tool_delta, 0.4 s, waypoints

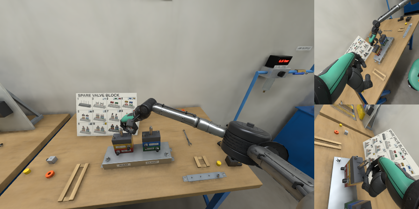R -146 432 422, -6 100 1, -89 -6 45, 1, tips 17 34 107, 19 55 107, 7 45 62, -10 43 56, -22 42 51. L -354 153 116, 0 100 0, -40 0 -91, 12, tips 17 -28 106, 17 -67 108, 6 -44 74, -10 -40 66, -21 -39 59. Base. Camera 600, 0 52 85, 100 -1 0

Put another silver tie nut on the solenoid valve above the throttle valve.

R500499504500499510499t501506498i501494496m500499501r500500500l501499501 L500500500500500500501t500500500i500500500m500500501r500500500l500500500
